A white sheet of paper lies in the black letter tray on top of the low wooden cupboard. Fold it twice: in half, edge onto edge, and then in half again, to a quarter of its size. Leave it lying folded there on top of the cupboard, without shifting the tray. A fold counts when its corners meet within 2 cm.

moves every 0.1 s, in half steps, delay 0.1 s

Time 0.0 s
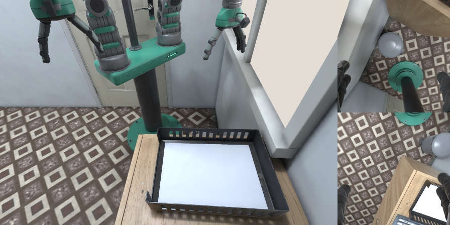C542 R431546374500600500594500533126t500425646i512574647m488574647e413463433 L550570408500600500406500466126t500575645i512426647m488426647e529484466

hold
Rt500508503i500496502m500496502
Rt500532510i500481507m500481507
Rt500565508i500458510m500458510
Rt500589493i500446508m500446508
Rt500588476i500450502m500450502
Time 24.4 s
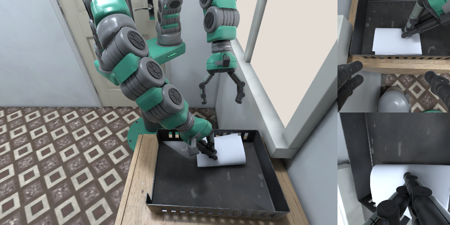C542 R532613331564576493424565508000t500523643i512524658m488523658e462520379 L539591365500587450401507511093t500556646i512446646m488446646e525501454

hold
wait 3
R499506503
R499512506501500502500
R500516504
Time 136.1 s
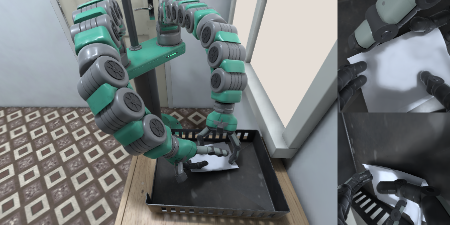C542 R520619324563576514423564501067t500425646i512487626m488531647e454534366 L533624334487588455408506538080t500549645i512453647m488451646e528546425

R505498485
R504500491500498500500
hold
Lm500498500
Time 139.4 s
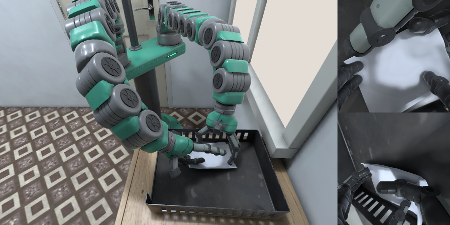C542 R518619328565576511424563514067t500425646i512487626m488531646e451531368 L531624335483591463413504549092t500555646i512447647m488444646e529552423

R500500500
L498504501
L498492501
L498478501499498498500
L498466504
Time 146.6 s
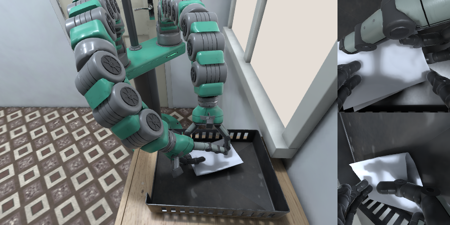C542 R518618328564576513423564508067t500425646i512487626m488531647e452531368 L525618337499592461401505516099t500559646i512443647m488443647e516538425

L500500500
R501500502
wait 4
Ri500502503
Ri500510509
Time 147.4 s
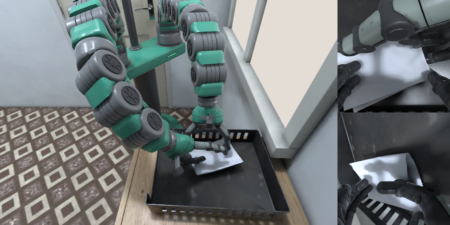C542 R518618328563576513423563506067t500425646i512487626m488531647e452531368 L525618337499592461401505516099t500559646i512443647m488443647e516538425

Ri500512510 Lt500499499
Ri500512509
Ri500509507
Ri500507506
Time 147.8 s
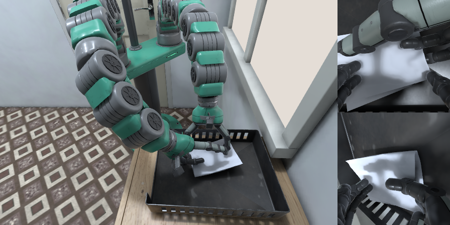C542 R518618328563576513423563506073t500425646i512498637m488531647e452531368 L525618337499592461401505516099t500558645i512443647m488443647e516538425

Ri500506505
Ri500505505
Ri500505505
Ri500505504 Lt500500501
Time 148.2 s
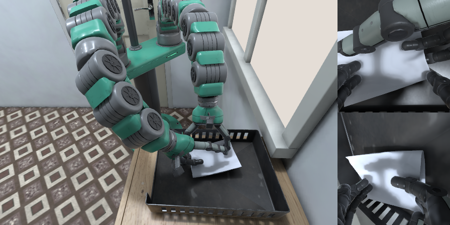C542 R518618328563576513423563506076t500425646i512505643m488532647e452531368 L525618337499592461401505516098t500558645i512443647m488443647e516538425

Ri500504503
hold
hold
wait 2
R500496500 L500502500
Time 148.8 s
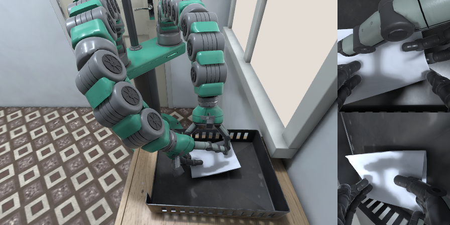C542 R518618328563576513423563506078t500425646i512508646m488532647e452531368 L525618337499592461401505516098t500558646i512443647m488443647e516538425

L501506502
R500494500 L503506501t500501500
R500494500 L503506501
R500494500499500498500 L502508499
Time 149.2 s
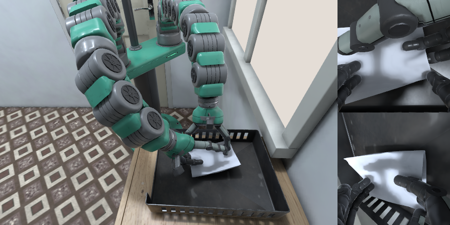C542 R519617328563576513423563506079t500425646i512508646m488533647e452530368 L525619337499592461401505516099t500559646i512443647m488443647e517539425

R500494500 L502508499
hold
R500496500 Lt500499500
hold
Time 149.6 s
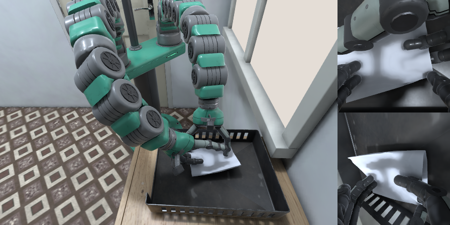C542 R519616328564576513423564506079t500425646i512508646m488533647e452530368 L525620337499592461401505516100t500559646i512443647m488443647e517540425

hold
hold
L501492502
R500500500 L501484502t500499499
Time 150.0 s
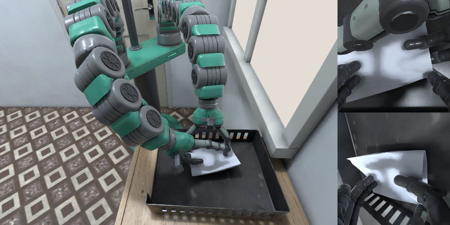C542 R519616328564576513423564506079t500425646i512508646m488533647e452530368 L525620337499592461401505516099t500559646i512443647m488442647e517539425

R500502500 L502476503
R500504500 L502474503t500499500
R500506500 L505472504
R500506500 L505474504t500500501
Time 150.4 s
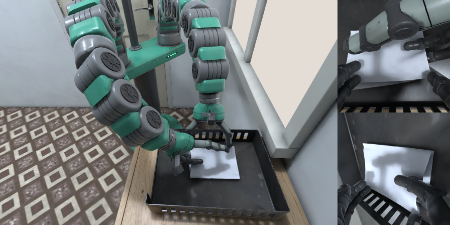C542 R519617328564576513423564506078t500425646i512509647m488532647e452530368 L526615337499592460401505516098t500558645i512443647m488442647e517536426

R500506500 L505482504
R500504500
hold
hold
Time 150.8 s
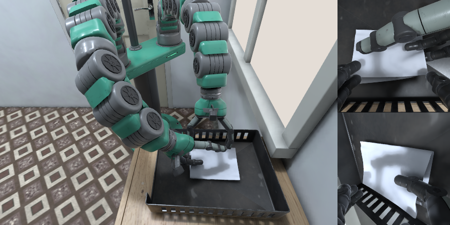C542 R519618328564576513423564506078t500425646i512509647m488531647e452531368 L526612338499592461401505516098t500558646i512443647m488442647e518534427

Ri500491494
Ri500486493
Ri500486492
Ri500489493
Ri500493494
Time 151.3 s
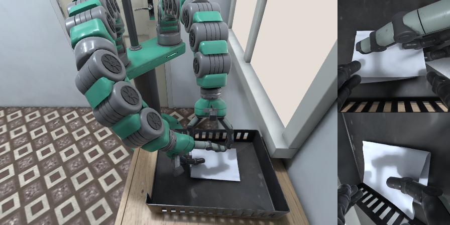C542 R519618328564576513423564506072t500425646i512496640m488531647e452531368 L526612338499592461401505516098t500558646i512443647m488442647e518534427

Ri500495494
Ri500496495
Ri500497495
Ri500497494
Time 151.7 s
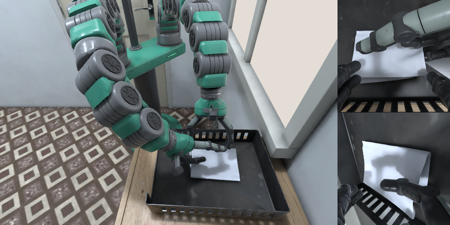C542 R519618328564576513423564506069t500425646i512490633m488531647e452531368 L526612338499592461401505516098t500558646i512443647m488442647e518534427

Ri500498495
Ri500498496
hold
L499502498499502503500t500503500i500496500m500497500
L501508494499508513500t500509500i500491500m500492500
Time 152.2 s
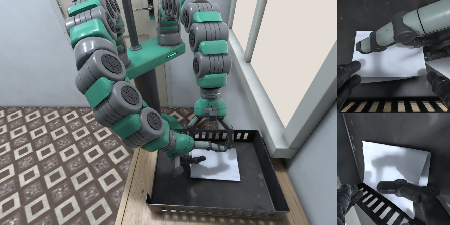C542 R519618328564576513423564506067t500425646i512487627m488531647e452531368 L526612338499592461401505516098t500558646i512443647m488442647e518534427

L505516492495514522500t500510500i500486500m500487500
L507520489494516528500
L506522487495518529500t500507500
L505522490497514525500
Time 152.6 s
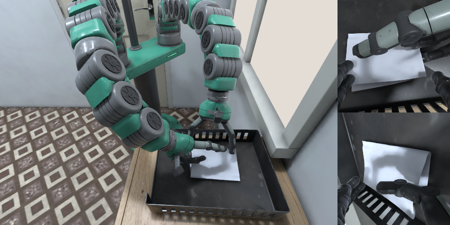C542 R519618328564576513423564506067t500425646i512487626m488531647e452531368 L527614336483590459403493524120t500568646i512430647m488431647e526540426

L507520493497508521500
L501520497500504514500
R500502500 L501518497501502509500
R496506500 L499512498
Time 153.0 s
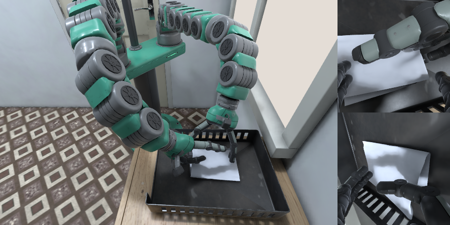C542 R519618328564576513423564506067t500425646i512487626m488531647e452531368 L527618335468586460407479530126t500572646i512428647m488429647e534553424

R490508499503498501500
R485508498
R483506499
R479504501
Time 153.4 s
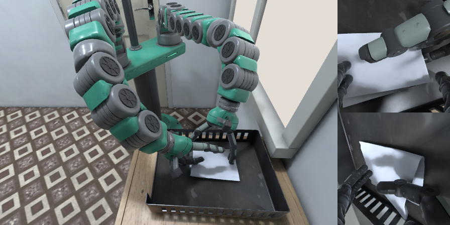C542 R517619328564576514423564506067t500425646i512487626m488531647e451532367 L527619335467585460407478531126t500573646i512428647m488429647e535555424

R478500500
R473496496 Lm500499500
R469490492
R464480485
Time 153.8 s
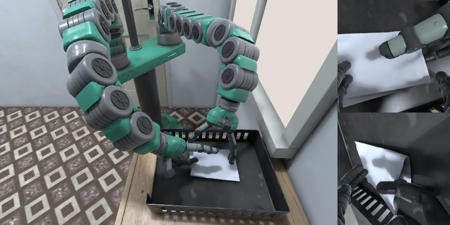C542 R512619328564576514423564506067t500425646i512487626m488531647e447531367 L527619335467585460407478531126t500573646i512428647m488429647e535555424

R463470479
R463462471
R467460471500500500500
R480472480
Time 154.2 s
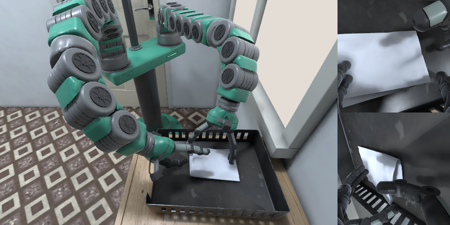C542 R504613323564576514423564506067t500425646i512487626m488531647e442529366 L527619335467585460407478531126t500573646i512428647m488429647e535555424

hold
hold
hold
hold
